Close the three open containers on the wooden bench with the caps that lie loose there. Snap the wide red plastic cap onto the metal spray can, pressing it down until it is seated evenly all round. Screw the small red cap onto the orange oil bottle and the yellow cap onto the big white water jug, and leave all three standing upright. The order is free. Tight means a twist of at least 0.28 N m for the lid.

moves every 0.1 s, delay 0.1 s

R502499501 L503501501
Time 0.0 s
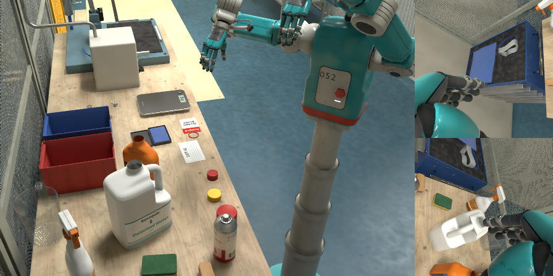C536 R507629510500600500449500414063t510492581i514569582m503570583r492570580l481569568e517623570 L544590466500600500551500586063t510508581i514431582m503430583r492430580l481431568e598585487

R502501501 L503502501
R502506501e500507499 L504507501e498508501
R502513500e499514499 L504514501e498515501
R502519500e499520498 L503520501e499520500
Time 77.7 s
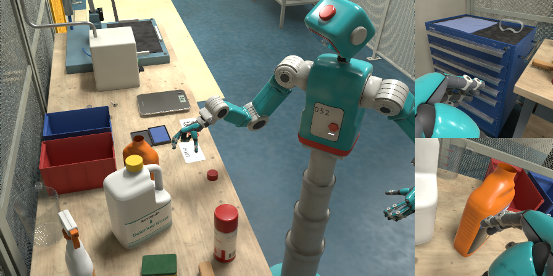C536 R486707513489587452401495514061t510496582i515566583m504566582r493527544l486526540e546702560 L619695444423557530536500593063t510508581i514430582m503430583r492430580l481431568e670690498

R525538525514488500500
R525537524514488501500e525494528
R523533521512489502500e522493524
R519528518510491502500
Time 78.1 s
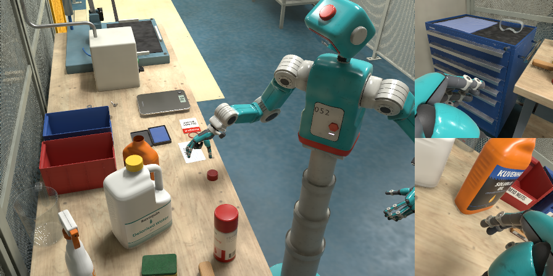C536 R497723524495595469400493495061t510496582i515566583m504566582r493527544l486526540e558700572 L619695444423557530536500593063t510508581i514430582m503430583r492430580l481431568e670690498

R514520513508494501500
R509512508505496500500
R504506504502498500500
hold
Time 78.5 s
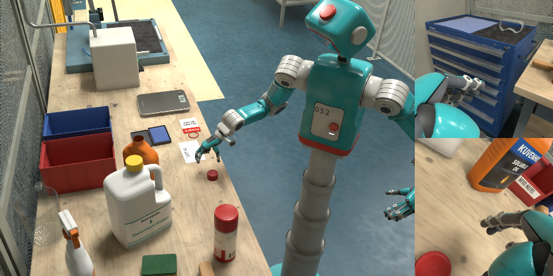C536 R502730528496598478401493486061t510496582i515566583m504566582r493527544l486526540e562699575 L619695444423557530536500593063t510508581i514430582m503430583r492430580l481431568e670690498

hold
hold
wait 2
R499500500
hold
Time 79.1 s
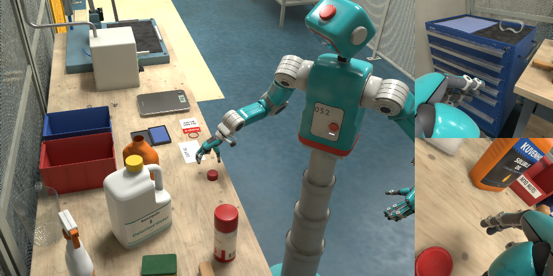C536 R502731528496598478401493486061t510496582i515566583m504566582r493527544l485526540e561699575 L619695444423557530536500593063t510508581i514430582m503430583r492430580l481431568e670690498

hold
hold
R503504500
R506509497
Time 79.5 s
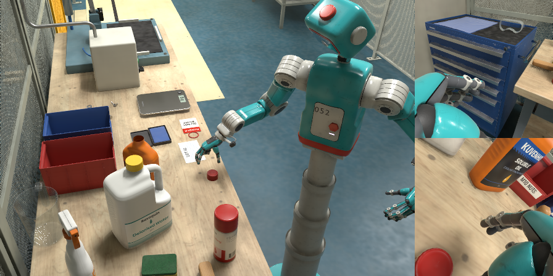C536 R502732528496598478401493486061t510496582i515566583m504566582r493527544l485526540e562699574 L619695444423557530536500593063t510508581i514430582m503430583r492430580l481431568e670690498

R508514494
R509518493
R507519495
R504518498
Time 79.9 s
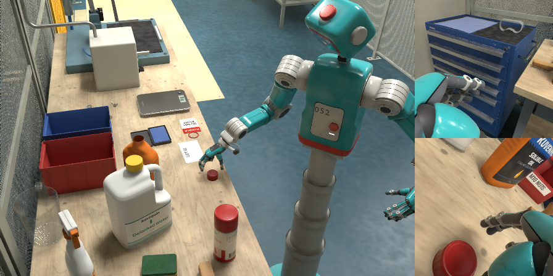C536 R505739525496598478401493486061t510496582i515566583m504566582r493527544l486526540e565702571 L619696444423557530536500593063t510508581i514430582m503430583r492430580l481431568e670690498

R502514500
R500509501e497499501
R500504501e496498503
hold
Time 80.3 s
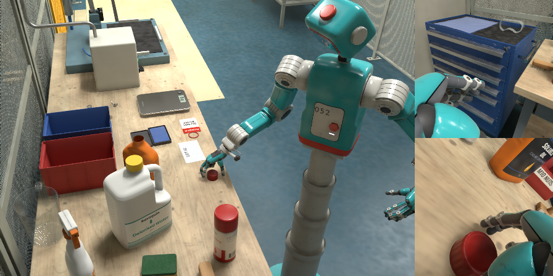C536 R506743525496598478401493486061t510496582i515566583m504566582r493527544l486526540e565702570 L619695444423557530536500593063t510508581i514430582m503430583r492430580l481431568e670690498

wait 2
Rt500505500i500495500m500495500
hold
Rt500505500m500495500
Rt500505500i500496500m500495500
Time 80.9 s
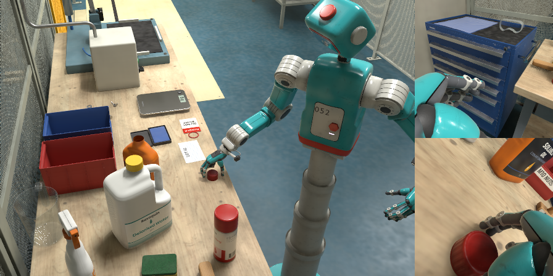C536 R506743525496598478401493486052t510500582i515562583m504562582r493527544l486526540e565702570 L619696444423557530536500593063t510508581i514430582m503430583r492430580l481431568e670690498

Rt500505500i500496500m500495500
Rt500505500i500496500m500495500
Rt500505500i500496500m500495500
Rt500505500i500496500m500495500
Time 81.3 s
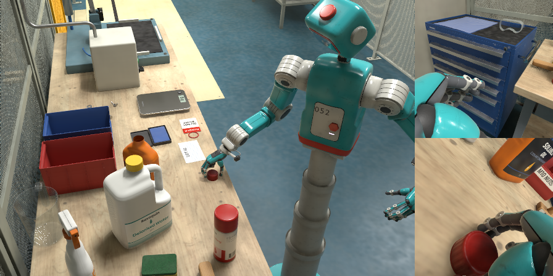C536 R506743525496598478401493486042t510505582i515557583m504557582r493527544l486526540e565702570 L619695444423557530536500593063t510508581i514430582m503430583r492430580l481431568e670690498

Rt500504500i500496500m500495500
Rt500499500i500496500m501500500
Rt500499500i500495500
Ri500495500m500501500
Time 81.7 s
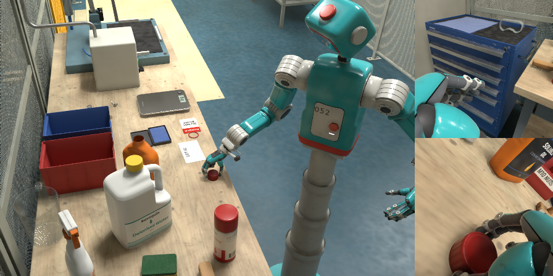C536 R506743525496598478401493486037t510506582i515553583m504554583r493527544l486526540e565702570 L619695444423557530536500593063t510508581i514430582m503430583r492430580l481431568e670690498

Rt500502500i500499500m500499500
Rt500509499i500499499m500496499r500500499l501500499
Rr500500498l501500498
Ri500497499
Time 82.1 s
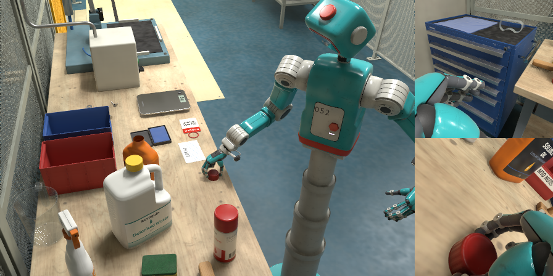C536 R506743525496598478401493486035t510507582i516552583m505554582r493527544l486526539e565702570 L619695444423557530536500593063t510508581i514430582m503430583r492430580l481431568e670690498

Rt501508500i500495500m499495500r500500498
Rt501510499i499494500m499494499r500500498l500500498
Rt501511499
Rt501512498i499494499m500493499r500500498
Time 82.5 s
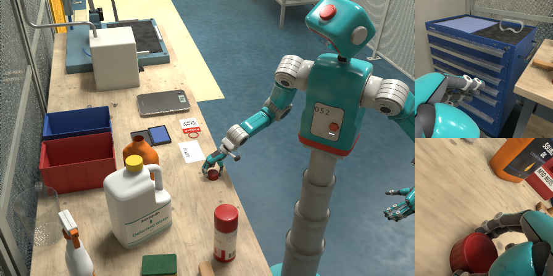C536 R506743525496598478401493486034t510508582i515551583m504553583r493527541l486526537e565702570 L619695444423557530536500593063t510508581i514430582m503430583r492430580l481431568e670690498

Rt501513498i500494499l501500498
Rr500500498
Rt500513498i500494499
Rr500500498
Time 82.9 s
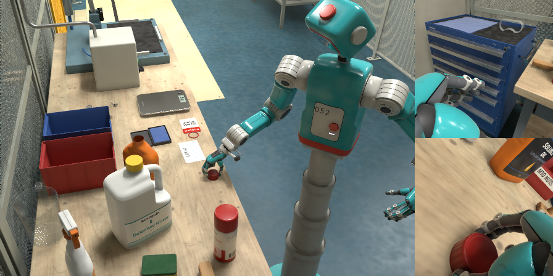C536 R506743525496598478401493486033t510508582i516551583m504553583r493526539l486526535e565702570 L619695444423557530536500593063t510508581i514430582m503430583r492430580l481431568e670690498

R500498501t500514498i499493499m500493498r500501499l500501499
R500494501r500501499
R499487501t501515498m500492498
R496480501r500501499
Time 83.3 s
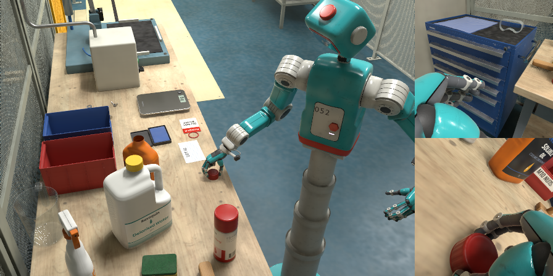C536 R506741525496598478401493486033t510508582i516550583m504553582r493527538l486527534e564701571 L619696444423557530536500593063t510508581i514430582m503430583r492430580l481431568e670690498

R491473501
R484467502t501516497l500501500
R477463502
R471461502i499493499m500492498
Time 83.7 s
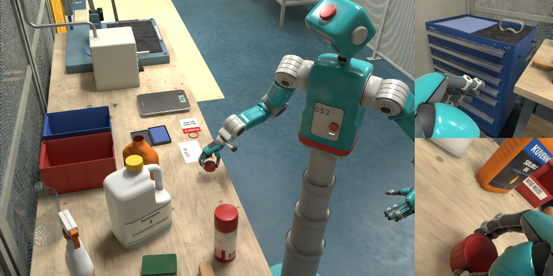C536 R501729525496598478401493486033t510509582i516550583m504552582r493528537l486527534e557699573 L619695444423557530536500593063t510508581i514430582m503430583r492430580l481431568e670690498

R467460503t501516497
R465460503500499500500
R465460503
R465461502
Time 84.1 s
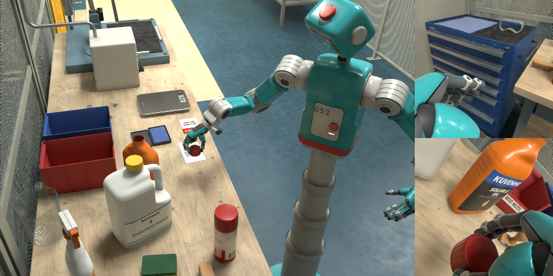C536 R486712526496598478401493485033t510509582i515550583m504553582r493528537l486528534e540693572 L619695444423557530536500593063t510508581i514430582m503430583r492430580l481431568e670690498

R465462501500499501500
R465464500
R464465498500499500500
R463466497500499500500
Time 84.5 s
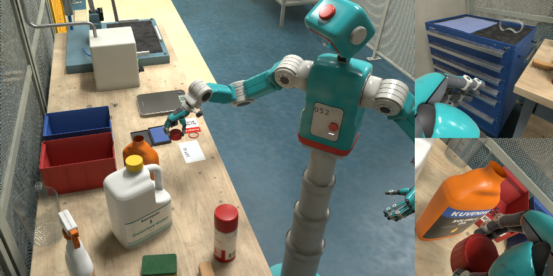C536 R471697526496598478402493484032t510509582i515550583m504553582r493528537l486528534e526683568 L619695444423557530536500593063t510508581i514430582m503430583r492430580l481431568e670690498

R464468496
R468473495499499501500
R475479497
R484486499
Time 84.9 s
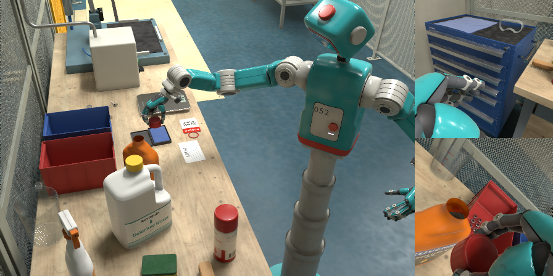C536 R456684523497597478402493482032t510509582i515550583m504553582r493528537l486528534e516669561 L618695444423557530536500593063t510508581i514430582m503430583r492430580l481431568e670690499

R492492499e494488493
hold
hold
hold
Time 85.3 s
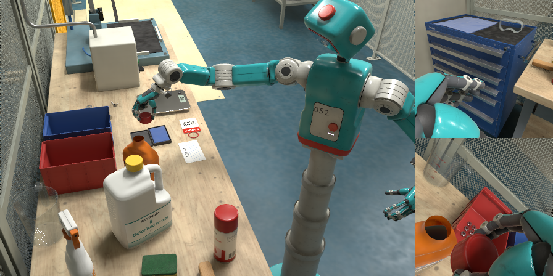C536 R452682523497597478402493482032t510509582i515550583m504553582r493528537l486528534e515666560 L619695444423557530536500593063t510508581i514430582m503430583r492430580l481431568e670690499

hold
hold
R504499501
hold
hold
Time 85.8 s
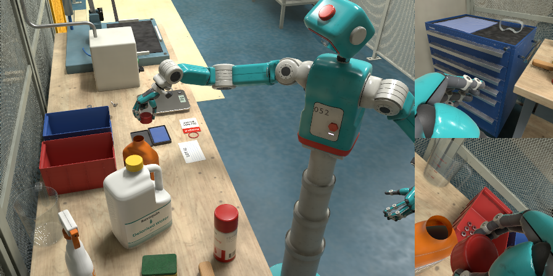C536 R453682523497597478402493482032t510509582i515550583m504553582r493528537l486528534e515666561 L619695444423557530536500593063t510508581i514430582m503430583r492430580l481431568e670690499

hold
R501501496502500501500
R499502492504500503500
R497504486507501505500
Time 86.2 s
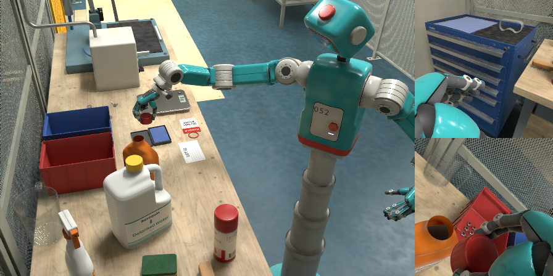C536 R452682521495598481402491482032t510509582i515550583m504553582r493528537l486528534e515666559 L619695444423557530536500593063t510508581i514430582m503430583r492430580l481431568e670690498

R496505481509501506500
R496505478510500507500
R496505478510500508500
R497503483508500507500
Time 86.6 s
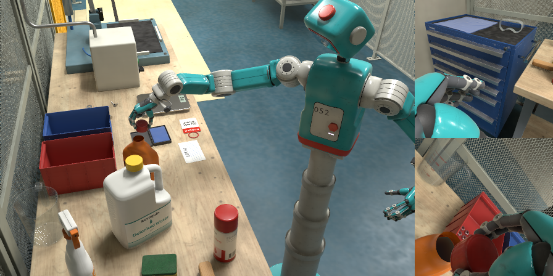C536 R449685513485599495403484481032t510509582i515550583m504552582r493528537l486528534e514668549 L619695444423557530536500593063t510508581i514430582m503430583r492430580l481431568e670690499

R499502489505500504500
R500503496503500502500
R501505500t500516497i500493499m500491498
R502505501
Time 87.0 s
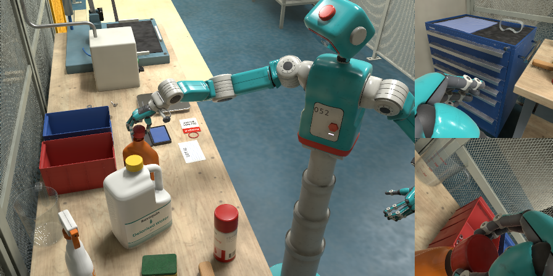C536 R448687510481598500404481480032t510509582i515550583m504552582r493528537l486528534e514668546 L619695444423557530536500593063t510508581i514430582m503430583r492430580l481431568e670690499

R502503501
R500501502
R499500503
R499500504
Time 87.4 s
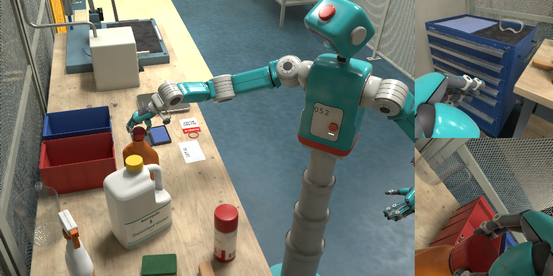C536 R448688510481598500404482480032t510509582i516549583m505553583r493528537l486528534e514669546 L619695444423557530536500593063t510508581i514430582m503430583r492430580l481431568e670690499

R499500504499500500500
R499500503497500497500
R499500503495500494500
R499500503494499493500
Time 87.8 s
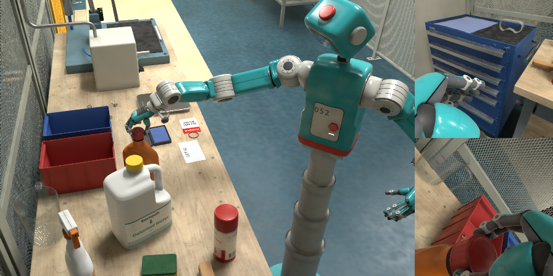C536 R447688511486599496403485481032t510509582i516549583m505552583r493528537l486528534e513668545 L619695444423557530536500593063t510508581i514430582m503430583r492430580l481431568e670690499

R499501503493499492500
R499502502493500492500
R500502502494500493500
R501501502496500496500
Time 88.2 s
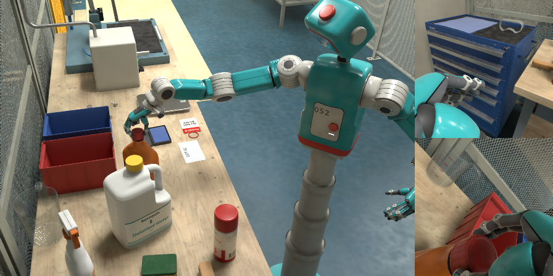C536 R447689511497599486402494481032t510509582i516549583m505552583r493528537l486528534e513665543 L619695444423557530536500593063t510508581i514430582m503430583r492430580l481431568e670690499

hold
hold
hold
R501501501
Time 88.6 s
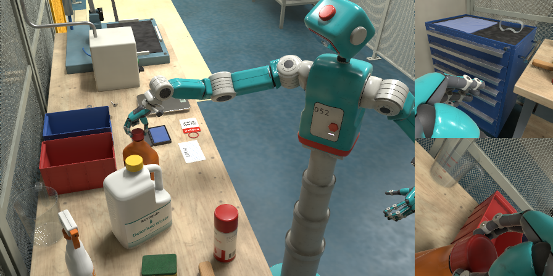C536 R447689511498599485402495481032t510509582i516549583m505552583r493528537l486528534e513665543 L619695444423557530536500593063t510508581i514430582m503430583r492430580l481431568e670690499

R502503501
R502504501
R502504501t501516497
R502504501
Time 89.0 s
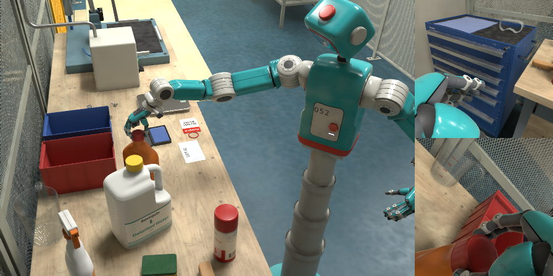C536 R447691511498599485402495481032t510509582i516549583m505552583r493528537l486528534e513666543 L619695444423557530536500593063t510508581i514430582m503430583r492430580l481431568e670690499

R501504501
R501504501
R501500501
hold
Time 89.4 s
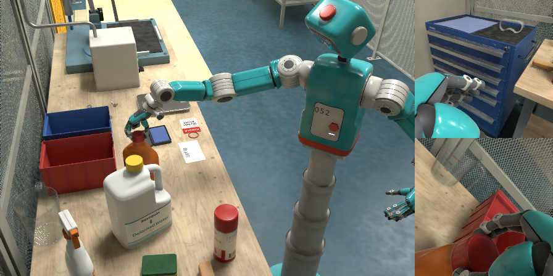C536 R447691511498599485402495481032t511509582i516549583m505552583r493528537l486528534e513666543 L619696444423557530536500593063t510508581i514430582m503430583r492430580l481431568e670690499

hold
hold
hold
hold
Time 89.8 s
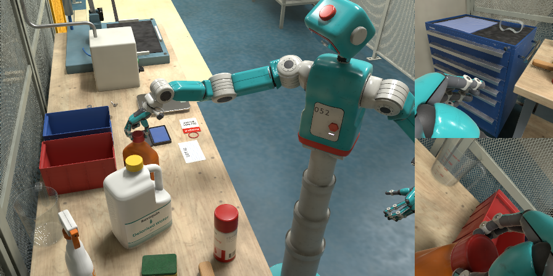C536 R447691511498599485402495481032t511509582i516549583m505552582r493528537l486528534e513666542 L619695444423557530536500593063t510508581i514430582m503430583r492430580l481431568e670690499

R501500502500501500500
R501500502499506500500t501521495i498492498m499489497
R501500502498511500500t501522495i498491498
R501500502498516500500
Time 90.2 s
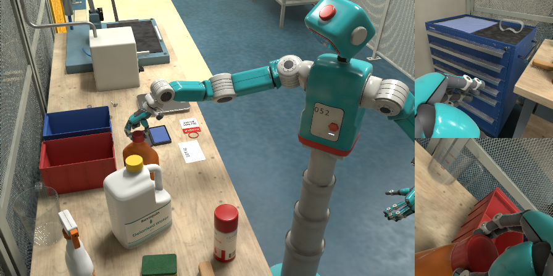C536 R447691511497599484401495489031t510509582i515549583m505552582r493528537l486528534e513667543 L619695444423557530536500593063t510508581i514430582m503430583r492430580l481431568e670690499

R501500502498520501500
R501500502498522501500
R501500502499522501500
R501500501499522501500
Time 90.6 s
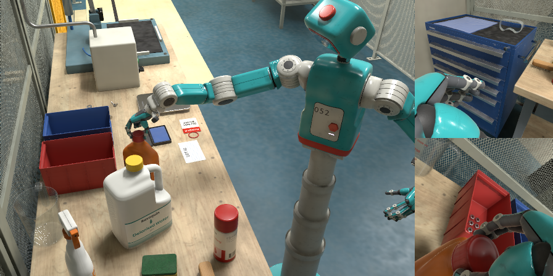C536 R447691511491598484402494520031t510509582i515549583m504552582r493528537l486528534e514668540 L619695444423557530536500593063t510508581i514430582m503430583r492430580l481431568e670690499

R501500501498522501500
R502500501499522501500
R502500502499521501500
R502500501500518501500
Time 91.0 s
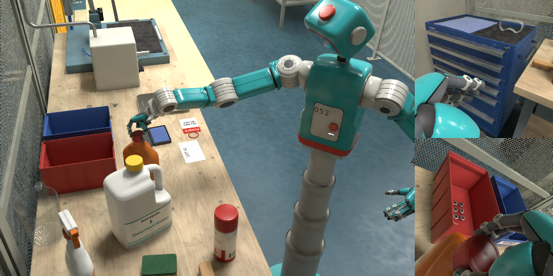C536 R446691511484598486414494550031t510510582i515549583m504552582r493528537l486528534e514666534 L619695444423557530536500593063t510508581i514430582m503430583r492430580l481431568e670690499

R502500501500514501500
hold
R503499501500503500500t504521495m500487497
hold
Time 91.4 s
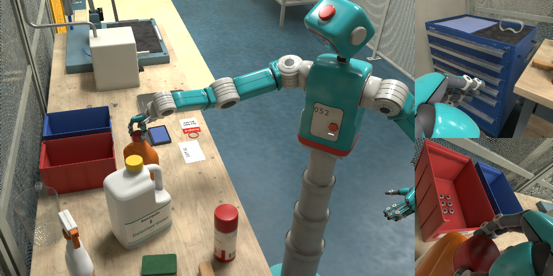C536 R446691511482598488421493561031t509510582i515549583m504553583r493528537l486528534e514664531 L619695444423557530536500593063t510508581i514430582m503430583r492430580l481431568e670690499

R502500501500500500500
hold
hold
Rt502516497i499493499m499491498
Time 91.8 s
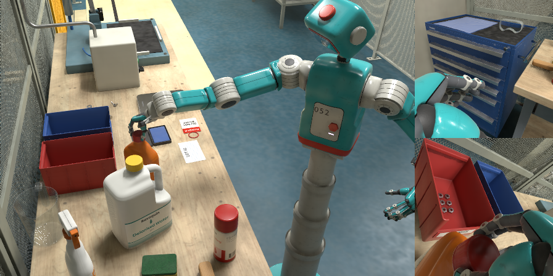C536 R447691512482598488421493561031t510510582i515549583m505552583r493528537l486528534e514664530 L619695444423557530536500593063t510508581i514430582m503430583r492430580l481431568e670690499

R501499501500499500500t501506499i500498499m500497499
R501499502500493500500t500499500i500501500m500501500
R502500502500485500500t500497500i500503500m501503500
R502500503500477500500t500495500i500505500m500505500
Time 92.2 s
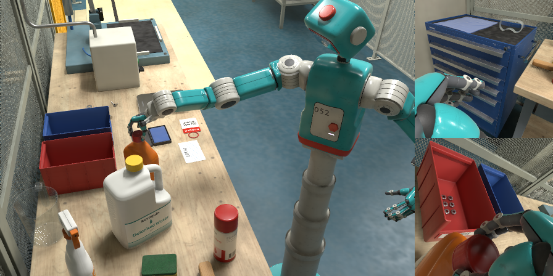C536 R446691511484598486415493552034t510508582i515551583m505554583r493528537l486528534e514666534 L619695444423557530536500593063t510508581i514430582m503430583r492430580l481431568e670690499

R501500503499471500500t500493500i500508500m500507500r500500502l500499502
R502500502499469500500m499503500r500499502
R502500502500468500500t500498500r500499505l500499503
R502500501500468500500l500500501
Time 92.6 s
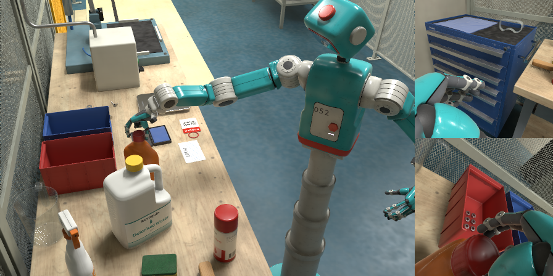C536 R447692512492598481401494510047t510502582i515558583m504559583r494527540l486527536e514669543 L619695444423557530536500593063t510508581i514430582m503430583r492430580l481431568e670690499

R502500501500470500500l501499502
R502500501500474500500r500500502l500499502
R502499501499479501500l500500501
R502499501499488501500l500500501
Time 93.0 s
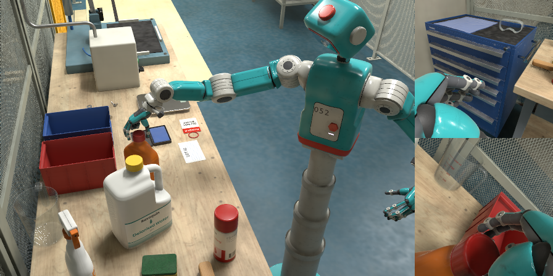C536 R447692512500598478404493472046t510503582i515559583m504559583r494527543l486526538e513667545 L619695444423557530536500593063t510508581i514430582m503430583r492430580l481431568e670690499

R502499501500496500500l500500501
hold
hold
Rt500505500i500495500m500495500
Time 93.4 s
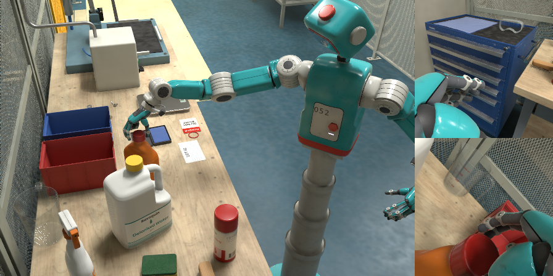C536 R447692512500598478405493468046t510503582i515559583m504559583r494527543l486526539e513667544 L619695444423557530536500593063t510508581i514430582m503430583r492430580l481431568e670690499

hold
Rt500505500i500495500m500495500
Rt499500500i500495500m500495500
Ri500495500m500495500
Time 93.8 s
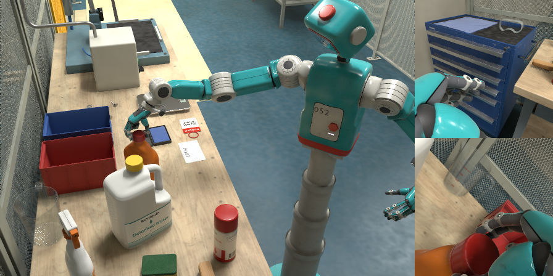C536 R447692512500598478405493469038t510505582i515553583m504553583r494527543l486526539e513667544 L619695444423557530536500593063t510508581i514430582m503430583r492430580l481431568e670690499

Ri500495500m500495500
Ri500495500m500499500
Ri500495500
Rt500501500i500499500m500499500
